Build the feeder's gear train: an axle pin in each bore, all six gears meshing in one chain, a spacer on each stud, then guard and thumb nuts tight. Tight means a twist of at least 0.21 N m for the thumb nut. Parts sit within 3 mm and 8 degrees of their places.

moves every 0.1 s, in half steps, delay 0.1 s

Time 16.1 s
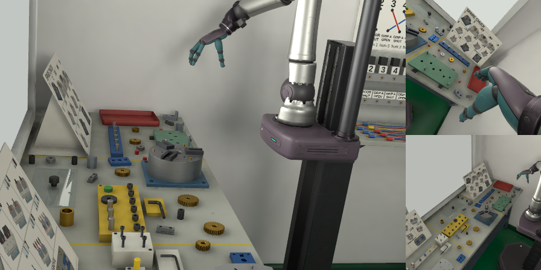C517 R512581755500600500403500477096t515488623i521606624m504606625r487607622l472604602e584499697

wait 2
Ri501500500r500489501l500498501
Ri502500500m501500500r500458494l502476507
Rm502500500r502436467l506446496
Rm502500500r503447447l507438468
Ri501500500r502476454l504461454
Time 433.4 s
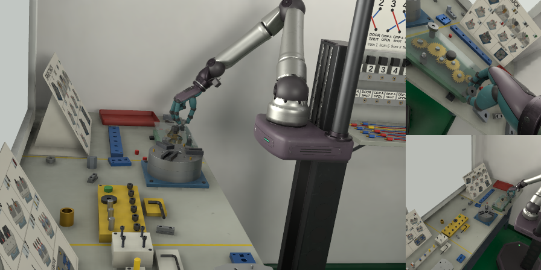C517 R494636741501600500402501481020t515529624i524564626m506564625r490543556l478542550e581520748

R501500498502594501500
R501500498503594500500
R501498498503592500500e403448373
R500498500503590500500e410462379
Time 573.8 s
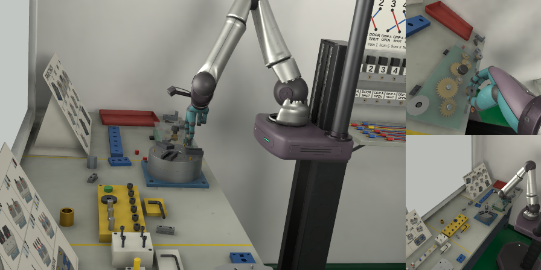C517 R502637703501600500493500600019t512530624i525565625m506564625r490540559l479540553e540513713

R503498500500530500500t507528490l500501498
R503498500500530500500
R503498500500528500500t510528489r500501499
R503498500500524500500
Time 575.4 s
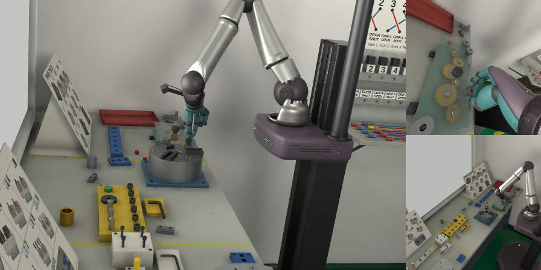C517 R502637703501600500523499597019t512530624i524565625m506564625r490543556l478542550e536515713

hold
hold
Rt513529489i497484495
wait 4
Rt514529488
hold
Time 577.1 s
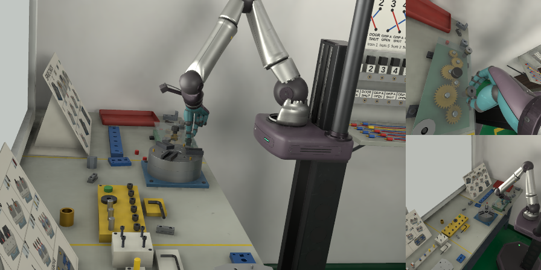C517 R502637703501600500526499596030t513524624i523570626m506569625r490543557l478541551e535516713

Rr500497504l501498506
Rt501496500i500504500m500505500r500497504
Rr500500503l501500504
Rr500501503l500500502
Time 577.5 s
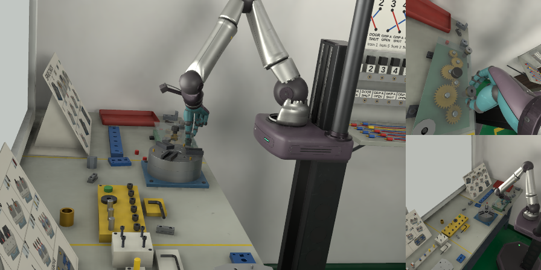C517 R502637703501600500526499596039t515520624i523574626m506574625r490540563l479539558e535516713

Rr500500502l500500502
Rr500500502
hold
Rr500500501
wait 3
R503494503
R503486503
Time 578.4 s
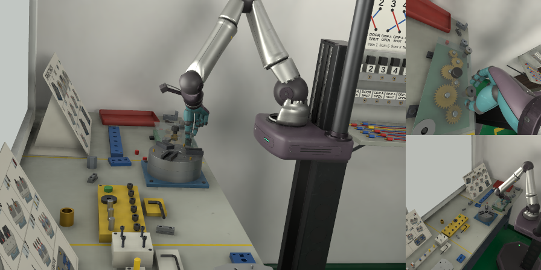C517 R502637703501600500526499596042t515518624i523575626m506575625r490540566l479539560e535516713

R502478501
R500470500
R497464495e523486501
R492462488
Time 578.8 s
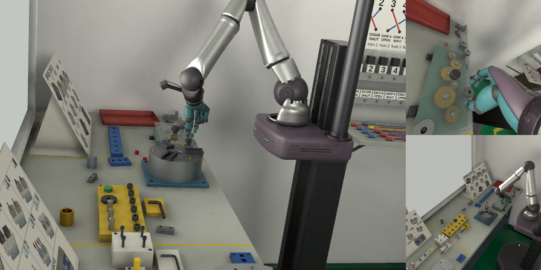C517 R501633703501600500526499596042t515518624i523575626m506575625r490540566l479539560e539514713

R481470479
R471484469
R462494461
R459498458
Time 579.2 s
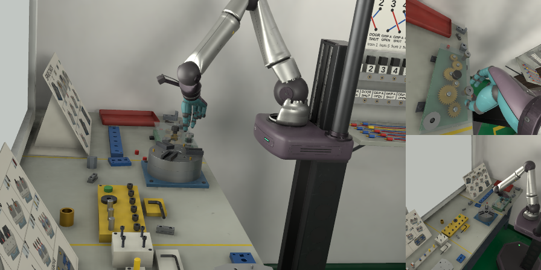C517 R498629700501600500526499596042t515518624i523575626m506575625r490540566l479539560e539513713

R459498458
R462500458
R462500458
R462500458
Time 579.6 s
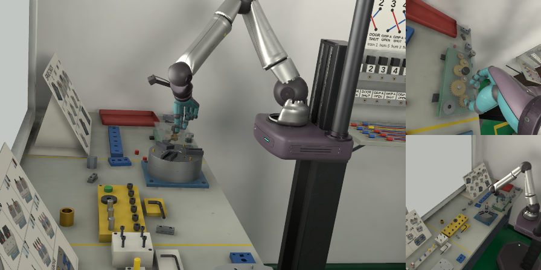C517 R491629692501600501526499596042t515518624i523575626m506575625r490540566l479539560e531518710

R460500457
R462502458
R467512465
R476524475
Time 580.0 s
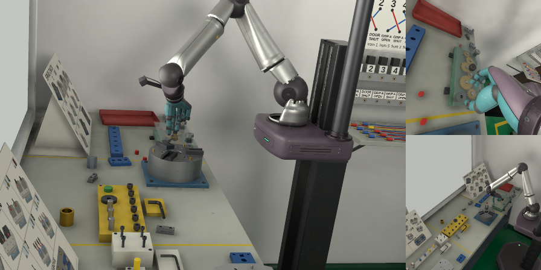C517 R484629685501600501526499596042t515518624i523575626m506575625r490540566l479539560e525522707

R486534486
R494536495
R500530500
R503522500
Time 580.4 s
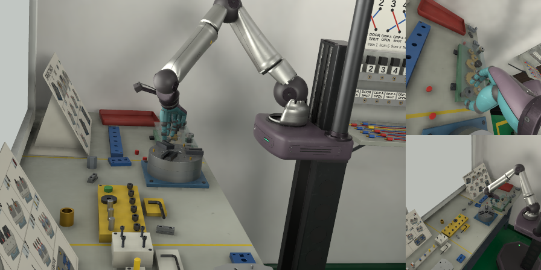C517 R482635684501600501526499596042t515518624i523575626m506575625r490540566l479539560e521526706

R503514500
hold
R502502501
hold
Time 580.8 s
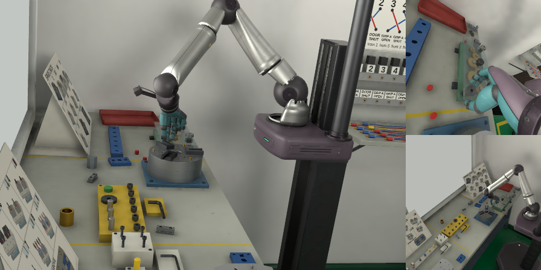C517 R482637683501600500526499596042t515518624i523575626m506575625r490540566l479539560e520527705

hold
R500498503
R499498504t500504500i500496500m500496500
Rt501506499m500497499l500500499
Rt500503500m500497500l501500500
Rt500507499i500496499m500496499r500500499l500500499
Rt500502501i500495500m500496501r500500501l500500501
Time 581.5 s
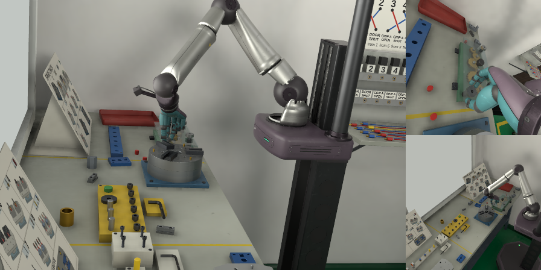C517 R482637684501600500526499596034t515523624i523571626m506572625r490540566l479539559e520527706

Rt500503500m500496500
Rt500502500i500496500m500496500r500500501
Rt500504500i500495500m500495500
Ri500495500m500495500l500500499
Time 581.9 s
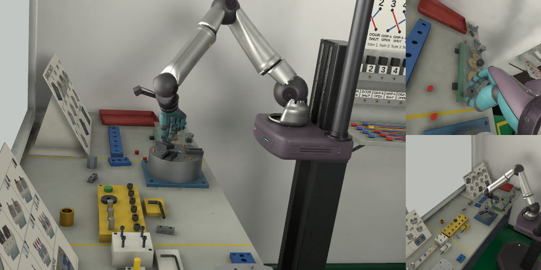C517 R482637684501600500526499596026t515526624i523567625m506567625r490540566l478539560e520527706

Rt500499500i500499500m501500500
Rt501511497i499495498m500496498r500500498l500500498
Rt502522493i499490496m500491495r500500497l501500497
Rt503529489i498486495m499486494
Rr500500497l501501497
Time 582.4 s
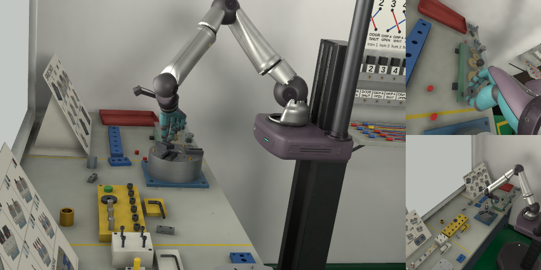C517 R482637684501600500526499596021t516528624i524564625m506565625r490540564l479539558e520527706

Ri498486496m499486495r500500497
Rl501501498
Ri498486495r500500497l500500498
R502498501500504500500t501520494i498489497m500490496l500500498
R502500501500510500500t501518494i498490497m500491496r500501497l500500498
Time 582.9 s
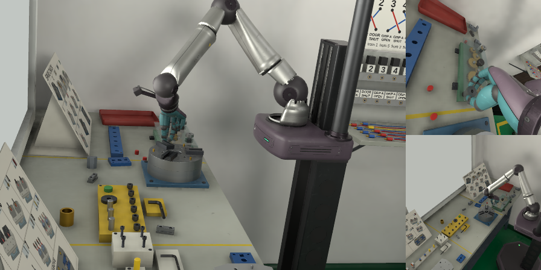C517 R482637684501600501526499596020t516529624i524564625m506564625r490540560l479540554e520527706

R502500501500516500500t501519494r500501497l500501498
R502500501500520500500
R502500501500522500500
R502500501500524500500t503519494r500501498l500501499
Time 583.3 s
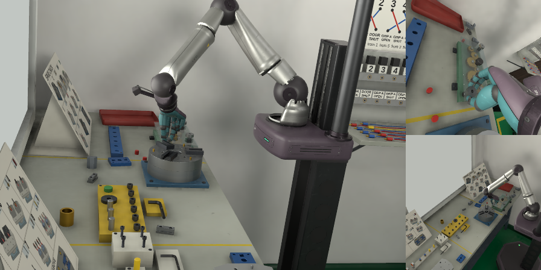C517 R482637684501600501533499594021t514529624i524564625m506565625r490541558l479541552e519527706

R502498501500524500500t504521493m500490496
R502498501500526500500t505523492i497488496m500488495
R503498500500526500500t506526491i497487496m500487495r499501499
R503498500500526500500t507527490i497486495m500486494
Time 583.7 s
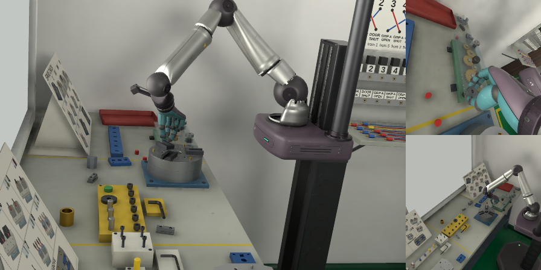C517 R482637684501600501545499589020t512529624i525564625m506565625r490542556l478542551e518529706

R503498500499526502500t509527490
R503498500499524502500r500501500
R503498500500522500500
R503498500500518500500
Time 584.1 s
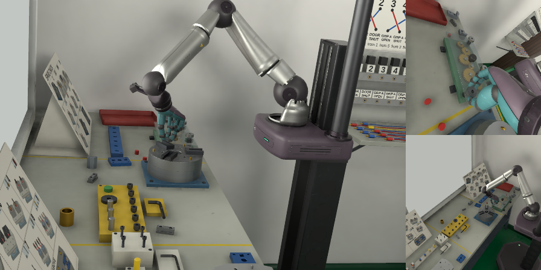C517 R481637684501600500557499582020t511529623i525563625m507565625r489543556l478542551e517530706

Rt511527490
hold
Rt512527490i496485495
hold
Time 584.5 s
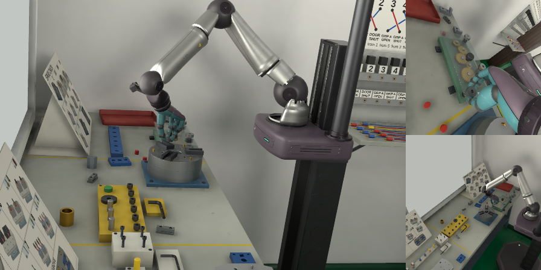C517 R482637684501600501563499578019t511529623i525563625m507564625r490543556l478542551e517530706

Rt513528490
hold
Rt514528489
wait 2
R500500503500506500500
R500500503500510500500
R500500503500512500500t515528489i498484494
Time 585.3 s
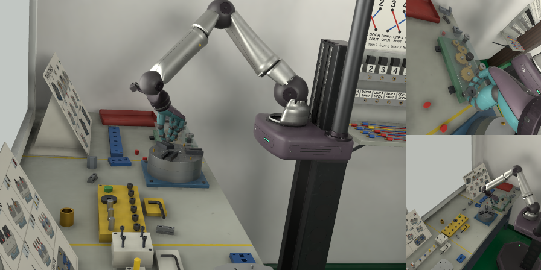C517 R482637684501600501564499577019t512529624i523564625m507564625r490543556l478542551e517530706

R500498503500514500500
R500498503500514500500
R499498502499514502500
hold
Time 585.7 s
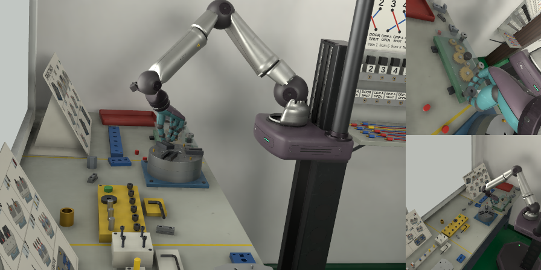C517 R482637684501600501569499572019t512530624i525564625m507564624r490543556l478542551e516531707

Rt516528489i496484494
R500498503500504500500
hold
Rt517528488
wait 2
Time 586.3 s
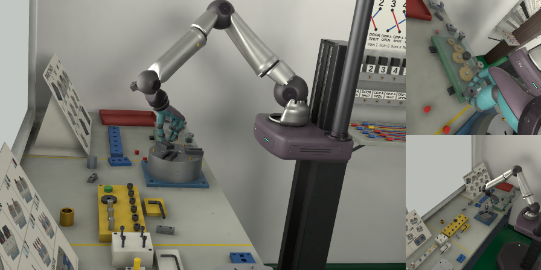C517 R482637684501600500570499571019t513529624i523564625m507564624r490543556l478542551e516531707

Rt509515496i499491498m499494498
Rt499500500i500499500m500499500
Rt500498500i500502500m500502500
Rt500496500i499504500m500504500
Rt502496500i499505500m500504500
R502500501t501497500i500503500
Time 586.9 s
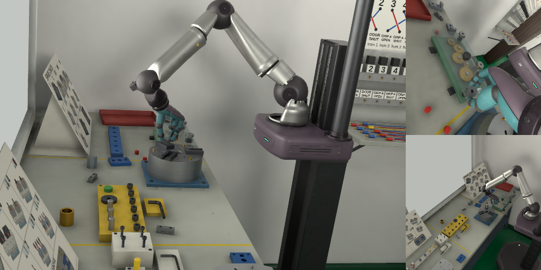C517 R482637684501600500571499571026t511526624i523567626m507567625r490543556l478542551e516531707

Rt501498500r500499502l500499501
Rt502499500m500501500r500498503l501498503
Rt502494500i500505499m500506500r500498507l501498505
Ri500505500r500500505l500499503
